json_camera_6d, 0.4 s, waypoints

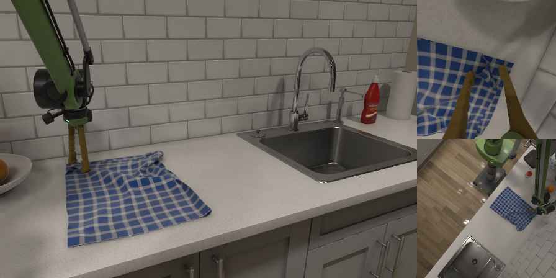R -399 76 1029, -8 91 40, -76 -32 57, 60. Camera 1352, 1 -94 -33
{"arm": {"position": [-0.399, 0.076, 1.029], "rotation": [-0.648, 0.255, -0.717, -0.757, -0.321, 0.570], "gripper": 0.060}}

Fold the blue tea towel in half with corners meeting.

{"arm": {"position": [-0.434, 0.064, 1.058], "rotation": [-0.651, 0.289, -0.702, -0.744, -0.428, 0.514], "gripper": 0.036}}
